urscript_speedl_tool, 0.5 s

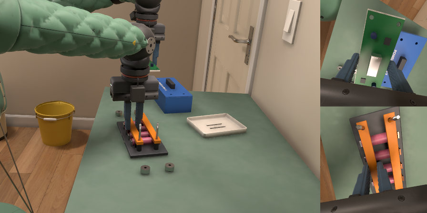R -44 370 786, 0 100 1, 96 0 28, 15. L -32 283 1076, 0 100 0, 96 1 29, 57. Camera 416, 3 38 93, 100 -7 0

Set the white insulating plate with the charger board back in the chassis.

speedl(in_tool([0.001, -0.001, 0.007, 0.01, -0.01, 0.02]), a=5) # right
rq_move(190) # right
speedl(in_tool([0.000, 0.000, 0.000, 0.00, 0.00, 0.00]), a=5) # left
rq_move(128) # left
